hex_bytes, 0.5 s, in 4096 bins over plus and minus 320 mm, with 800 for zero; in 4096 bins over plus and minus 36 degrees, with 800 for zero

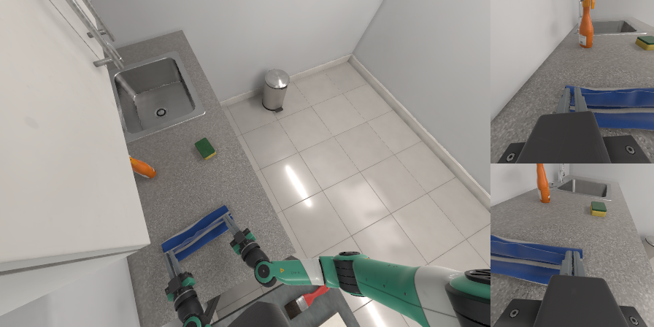R -74 725 49, -56 46 69, 77 0 63, 2. L -280 725 -83, -58 39 71, 77 0 63, 7. Base. Head -37 69. Camera 943, 0 93 36, 100 0 0

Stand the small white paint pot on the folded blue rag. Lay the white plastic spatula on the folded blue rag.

7EB80381C7FB7B07FDC137EA80681A7E0769813C13800800800800800
